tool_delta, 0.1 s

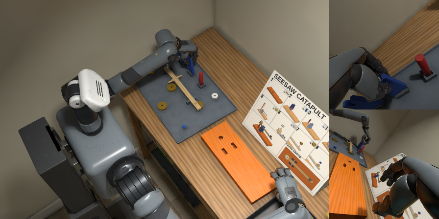R 258 1410 580, -6 87 50, -10 -50 86, 49, tips 17 14 124, 27 80 125, 6 80 124, -16 81 121. L -36 1457 1231, 0 100 0, -86 0 -51, 6, tips 17 -35 123, 24 -57 124, 6 -56 124, -13 -40 60. Camera 1562, -9 83 55, 99 11 0

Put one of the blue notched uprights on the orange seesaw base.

R500500500500500500501t500500500i500500500m500500500r500500500 L499500498500500500494t504469485i499517492m500514492r500499497
